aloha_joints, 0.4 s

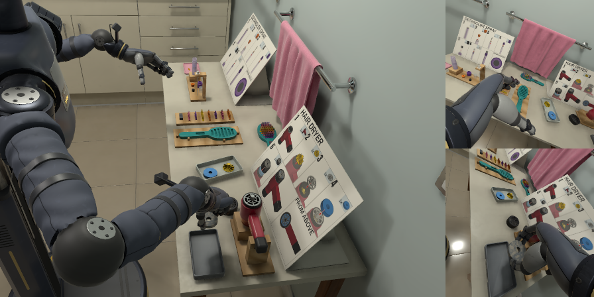R joints 81 75 -111 119 65 -29 11, 436 -259 127, 0 0 -100, 73 68 0, 40, tips 15 18 124, 24 74 125, 7 71 124, -10 41 57, -22 41 52. L joints -37 41 34 136 69 -45 50, 399 302 252, 34 -74 -58, -91 -42 0, 96, tips 15 12 123, 21 -106 124, 4 -106 125, -13 -107 122, -28 -104 102. Torso joints 741. Base. Camera 229 -886 909, 27 73 -63, 95 -30 6
[-0.653, 0.707, 0.591, 2.368, 1.197, -0.793, 0.876, 1.00, 0.015, 0.012, 0.123, 0.021, -0.106, 0.124, 0.004, -0.106, 0.125, -0.013, -0.107, 0.122, -0.028, -0.104, 0.102, 1.411, 1.305, -1.940, 2.081, 1.128, -0.508, 0.197, 0.42, 0.015, 0.018, 0.124, 0.024, 0.074, 0.125, 0.007, 0.071, 0.124, -0.010, 0.041, 0.057, -0.022, 0.041, 0.052, 0.741, 0.000, 0.000, 0.000]

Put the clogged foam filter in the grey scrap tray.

[-0.655, 0.703, 0.585, 2.364, 1.196, -0.786, 0.867, 1.00, 0.015, 0.012, 0.123, 0.021, -0.106, 0.124, 0.004, -0.106, 0.125, -0.013, -0.107, 0.122, -0.028, -0.104, 0.102, 1.274, 1.230, -2.003, 1.956, 1.025, -0.329, 0.172, 0.26, 0.018, 0.033, 0.121, 0.023, 0.063, 0.123, 0.006, 0.067, 0.123, -0.010, 0.042, 0.056, -0.022, 0.041, 0.052, 0.744, 0.000, 0.000, 0.000]
